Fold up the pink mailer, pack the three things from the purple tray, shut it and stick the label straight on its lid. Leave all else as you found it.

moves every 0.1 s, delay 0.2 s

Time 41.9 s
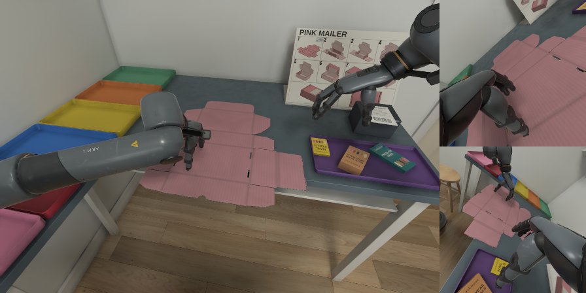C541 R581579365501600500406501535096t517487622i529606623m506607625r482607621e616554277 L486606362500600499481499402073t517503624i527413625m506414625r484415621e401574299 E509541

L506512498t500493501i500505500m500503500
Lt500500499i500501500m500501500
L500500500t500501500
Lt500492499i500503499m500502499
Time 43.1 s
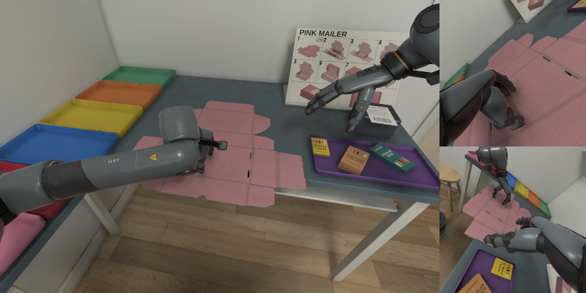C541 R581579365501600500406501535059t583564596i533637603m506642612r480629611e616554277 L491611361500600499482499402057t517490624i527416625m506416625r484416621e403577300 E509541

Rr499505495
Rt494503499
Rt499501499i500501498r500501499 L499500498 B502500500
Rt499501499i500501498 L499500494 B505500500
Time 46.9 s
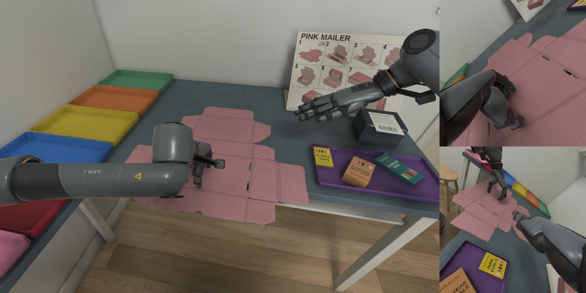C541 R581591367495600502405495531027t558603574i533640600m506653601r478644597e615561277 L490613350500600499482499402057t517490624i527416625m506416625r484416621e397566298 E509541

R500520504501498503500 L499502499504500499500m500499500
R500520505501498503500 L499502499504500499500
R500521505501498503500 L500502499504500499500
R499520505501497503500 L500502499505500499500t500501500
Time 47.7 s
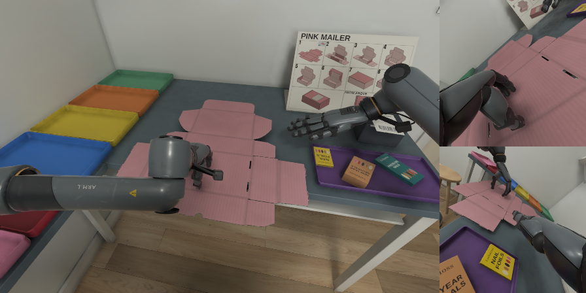C541 R580609371486599504404485523027t558603574i533640600m506653601r478644597e611570280 L490613349502599511481512403058t516491624i527416625m506416624r484416621e395567295 E509541

R496518505501498503500 L499502499505500499500t501500500
R496517504501498503500 L499502499505500499500t501500500
R496515504501498503500 L499502499504500499500
R497513505501498503500e493502506 L499502499503499499500
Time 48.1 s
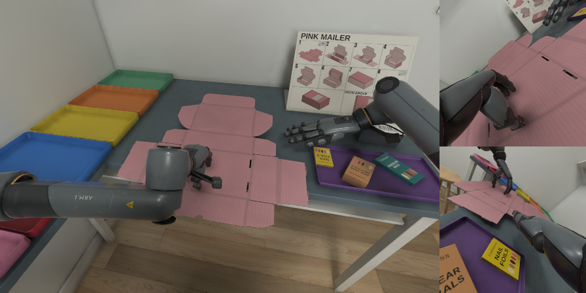C541 R578617373480598504404480520027t558603574i533640600m506653601r478644597e607574283 L490613349504598519481519404058t517491624i527416625m506416625r484416621e394569293 E509541

R496512504501499503500e493501506 L500502499503499500500
R498507503e495501503 L500501500502500500500
Re498501501 L500501500
hold
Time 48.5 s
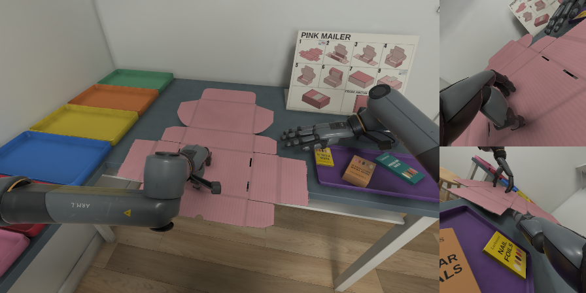C541 R576623375475597505405475518027t558603574i533640600m506653601r478644597e604575285 L490614348504597523482524405058t517491623i527416625m506415625r484416621e394570293 E509541

Lm500501500
R499501500
R495506501
R491511502
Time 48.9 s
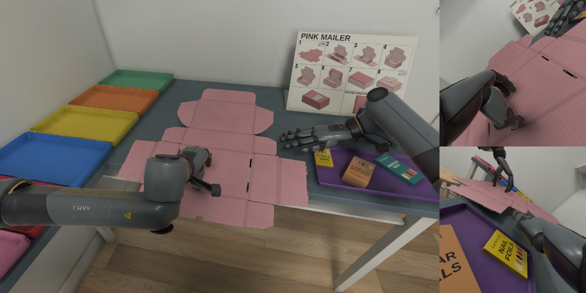C541 R576623375476597505405475518027t558603574i533641600m506653601r478644597e604575285 L490614348505597524482524405058t517490623i527416625m506416625r484416621e394570293 E509541

R488511503
R485508503
R482504503
R479502504
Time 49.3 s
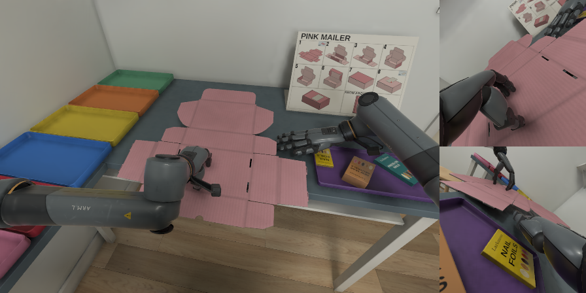C541 R571627376476597505405475518027t558603574i533641599m506653601r478644597e602577286 L490614348505597524482524405058t517490623i527416625m506416625r484416621e394570292 E509541

R478501505
R477500505
R477500504
R477500504e494499505
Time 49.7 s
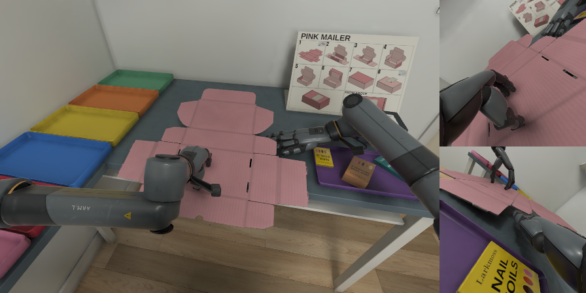C541 R562628378476597505405475518027t558603574i533641599m506653601r478644597e599579288 L490614348505597524482524405058t517490623i527416625m506416625r484416621e394570293 E509541

R478500504i500502497e494498506
R480500504e493500506
R482500503i500503496e494501505
R484500503e494501504
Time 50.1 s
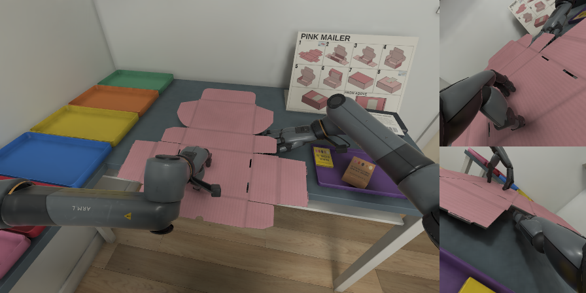C541 R552628379476597505405475518027t558603574i533640600m506653601r478644597e596579290 L490614348505597524482524405058t517491623i527416625m506416624r484416621e394570293 E509541

R490500502i500503495e496501503 Lm500499500
hold
R500499500i500500499 L500501500500500500500
hold
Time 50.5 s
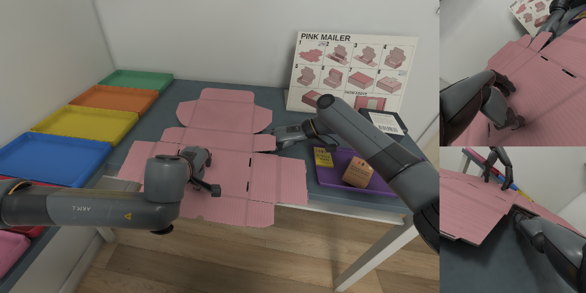C541 R548628380475597505405475518027t558603574i533641599m506653601r478644597e595579291 L490614348505597524482524405058t517491623i527416625m506416624r484416621e394570292 E509541

hold
R501499501i500501499 L500501501498500500500t499500500
R501498502i501504495 L500501502497500501500m500500501
R501497502500500499500 L500502502496500501500
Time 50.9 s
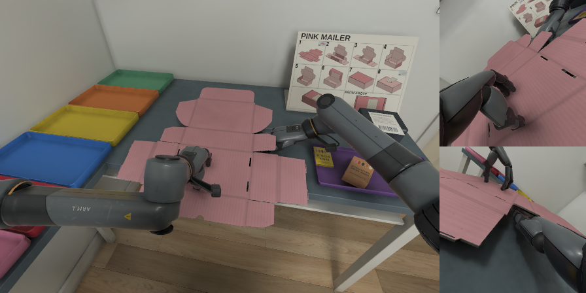C541 R548628380476597505405475518026t558603574i533638602m506653601r478644597e595579291 L490614348505597523482524405058t517491624i527416625m506416624r484416621e394569293 E509541

R501498502499500498500 L501502502495500501500
R500498501499500497500 L501503502494500501500
R500498501 L501503501494500501500m500499501
R500497500500499498500m500500501 L500504501493500501500
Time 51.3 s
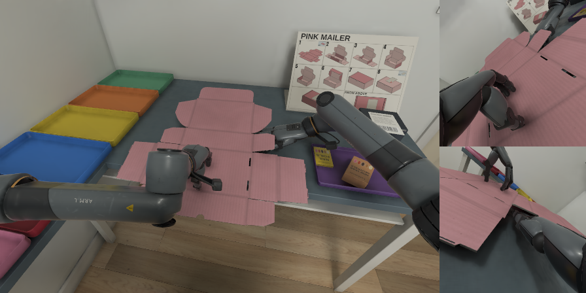C541 R548627381478597504404478518027t558603574i533640601m506653601r478644597e594577292 L490613349503598517482518403058t516491623i527416625m506416624r484416621e395569294 E509541

R500496499500500497500 L500505502493500501500
R500494499499500497500 L500506502493501501500
R500493500t502500500 L500506501493501502500
R499492500500500498500r500501499 L500507501492500502500m500498501
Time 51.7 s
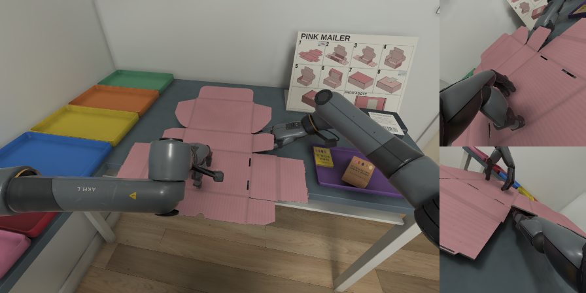C541 R548626381482598504403482518027t557603574i533640601m506653602r478644597e594576292 L490613350502599510481510402057t516491623i527417624m506417624r484416621e396567296 E509541

R499491499500500498500t499501500 L500509501492500501500
R499491499500499498500t500500499 L500510501493500501500m500497501
R499492499499499498500m500498502 L500511500493500502500i500499501
R499492498499500498500i501504494
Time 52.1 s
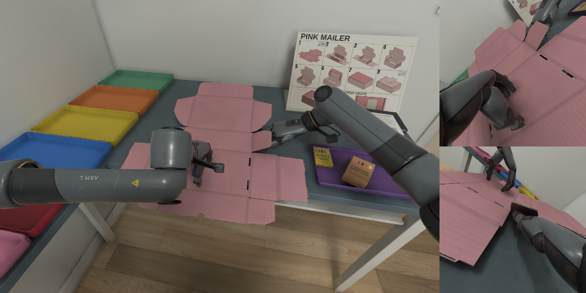C541 R549622380485599504403485518026t558603574i533639601m506653602r478644597e596575292 L490612351501600504482504402057t516491623i527417624m506418624r484416621e397566297 E509541

R498492498500500498500t499501500i501505493m500499500 L499512499495501501500m500496501
R498492498500499498500t502500500i501506492m500502497r500501499 Lm500495501
R498492498t501500500i501506491m500502498 Li500497501
R497493498500499499500i501506491m500503497 Lm500495501
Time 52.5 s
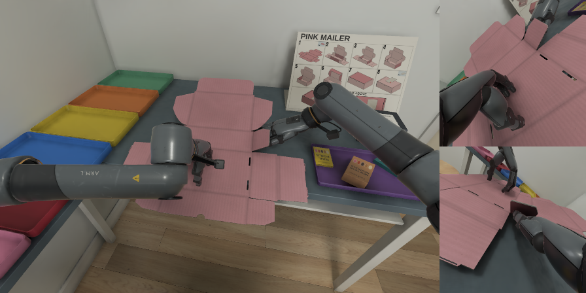C541 R549620379490599503402489519025t558604574i533639601m506651604r478644597e597573292 L490612351501600503482503402056t516491623i527418625m506418625r484416621e397566297 E509541

R497493498500499498500i501506491m500502498r500501499
R496493497t499500500i501506490m500500499 Li500496501m500494501
R496493497500498499500i501506489r500501498
R495494497i501507487r500500499 Li501494501
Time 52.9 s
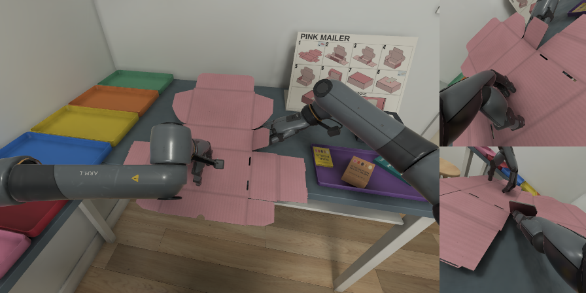C541 R550617378493600502402493520026t559603574i533638602m506653601r478646596e599572291 L490611351501600503482503402056t516491623i527419625m506417625r484416621e396565297 E509541

R494495497499498500500i501511485r500499501
Li501492500m500493500
R493497500i502513484m500500501r500499502
Ri502513484 Li501491500m500493501
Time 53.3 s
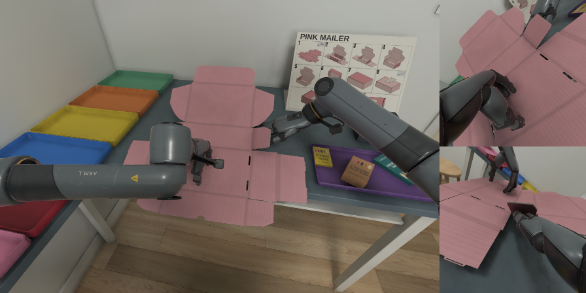C541 R550616377495600501402495520025t558603574i533637600m506653601r478645596e599571291 L490611351501600504482504402056t516491624i527419625m506417625r484416621e396565298 E509541

Ri502514484 L500517500
Ri501511488 Li501490501
Rt499500500i501511486r500500499
Ri501508489 Li501489500
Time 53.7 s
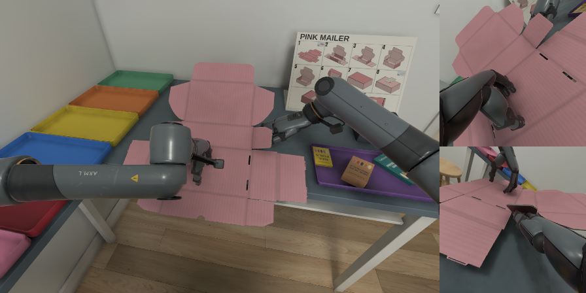C541 R550616377495600501402495520028t558603574i533643595m506653602r478645597e599571291 L490611351501600504482504402057t516491624i527419624m506416624r484416621e396565298 E509541

Ri501508489r500500499 Li501489500
Rt501500500 Li501488500
Rr500500501
R493499502i501507490 Li501487500
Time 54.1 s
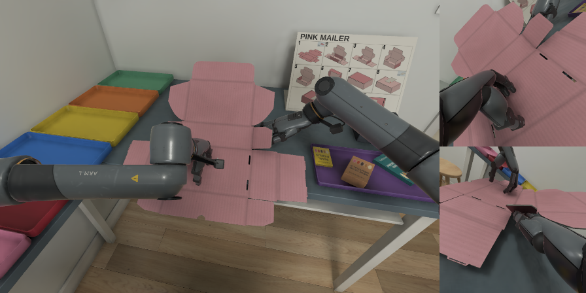C541 R550616377495600501402495520028t557603574i533643596m506653602r478644596e599571291 L490611351501600504482504402057t516491624i527418624m506416624r484416621e396565298 E509541

R496499505501498501500t500500501
R499500507501498502500i501507490r500499500 Li501487500
R501500509501498503500t501500500r500501499 Li501487500
R503501510501499504500r500500499
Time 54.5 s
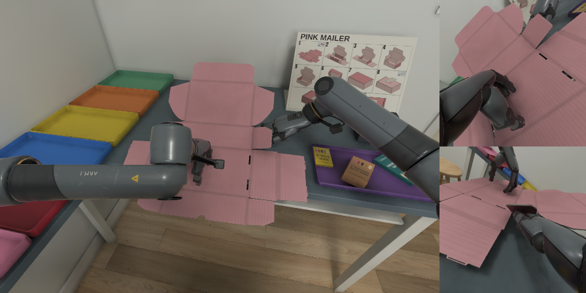C541 R551617378494600501402494519028t558603574i533643596m506653602r478644598e598571292 L490611351501600504482504402058t516491624i527417625m506414624r484416621e397565298 E509541

R504502511t502500499i501507490 L500516501i501488500
R503502511501499504500t499500500r500499501 Lm500497502
R502503510501499504500t499500500i501505493
R501504509i501505494 Lm500499501
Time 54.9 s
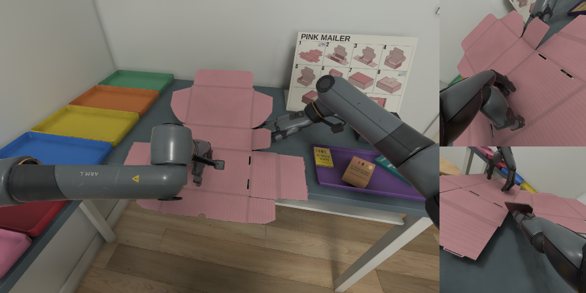C541 R553618382491600502402491519029t560603574i533644594m506653602r478644597e595571294 L490612350501600503482503402061t516491623i527414625m506412625r484416621e397566298 E509541

R501504509500500504500 Li501491499m500501501
R499503506i500505495 Li501493499m500502501
Rt501500500 Li501494499m500503501
R500499502t501500500 L500511499i500497499m500503501
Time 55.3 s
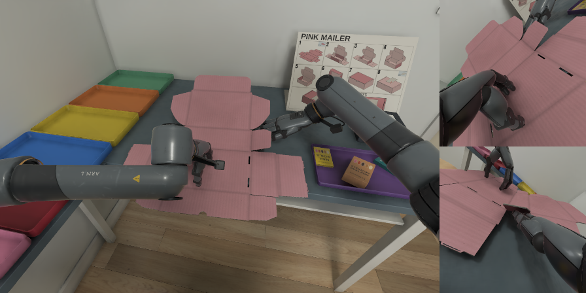C541 R553620385489599502402489518029t558603574i534644595m506653602r478644597e591571296 L490612350501600502481503402063t516491623i527410625m506412625r484416621e397566298 E509541

Rt499500500 Li500498499m500504501
Rt499500500i500504495 Li500499500
Rm500501499 Li500501500m500505501
Rm500501498 Li500502500
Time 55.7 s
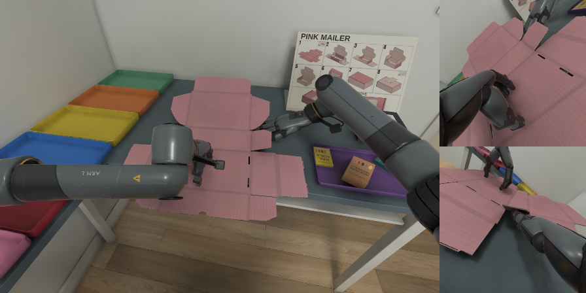C541 R553620385489599503402489518029t558603574i534644595m506653602r478644597e590571296 L490612351500600502481503402062t516491623i527411624m506413624r484416621e397566298 E509541

R502505502501501504500i501505493 Li500502500m500505501
R504513503501502508500i500504494m500502498 Li500503500m500505501
R506515506501504509500m500501498 Li500504500m500506501
R505512507501506508500i500502497 Li500504501
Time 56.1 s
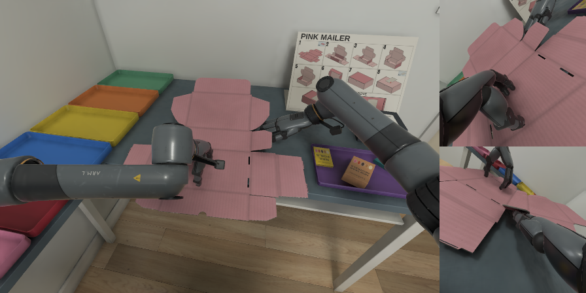C541 R553622385485599504403484519030t558603574i534646592m506653601r478644597e590573296 L490612351500600502481502402061t516491623i527412624m506414624r484416621e397566298 E509541

R504506509501507505500i500501499 Lm500506501
R505502511501509503500i500500499
R506500513501510502500i500500499 Li500501500
R508501513501510502500i500498502m500503497r500501499
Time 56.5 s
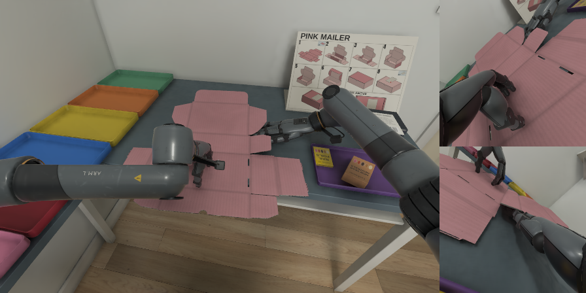C541 R555626389478597508407477529029t558603574i534646592m506651604r478644598e589575295 L490613350500600501481501402059t517491623i527415625m506415625r484416621e397566298 E509541

R509498516500508501500i500501500 Lt500501500
R510494520500506500500i500500501m500502497
R506491518500505500500i500498502m500502497
R502489510500504499500i500499502
